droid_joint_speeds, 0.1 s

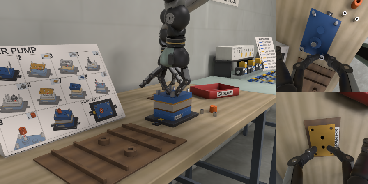R joints 83 19 -124 53 -56 15 -48, 644 -237 69, 0 1 -100, -100 1 0, 24, tips 0 -22 145, 23 103 129, 0 20 147, -23 102 129. L joints 97 14 -131 114 -45 -15 -160, 416 52 114, 9 -10 -99, -95 -30 -6, 9, tips 0 14 145, 23 -103 128, 0 -13 146, -23 -104 128. Torso joints 927. Base. Camera -32 737 287, 65 -73 -21, -75 -66 -1

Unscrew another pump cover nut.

[0.00, 0.00, 0.00, 0.00, 0.00, 0.00, 0.00, 0.81, 0.000, 0.000, 0.000, 0.000, 0.000, 0.000, 0.000, 0.000, 0.000, 0.000, 0.000, 0.000, -0.01, -0.01, 0.01, -0.01, -0.01, 0.00, 0.04, 1.00, 0.000, 0.000, 0.000, 0.000, 0.000, 0.000, 0.000, 0.000, 0.000, 0.000, 0.000, 0.000, 0.000, 0.000, 0.000, 0.00]
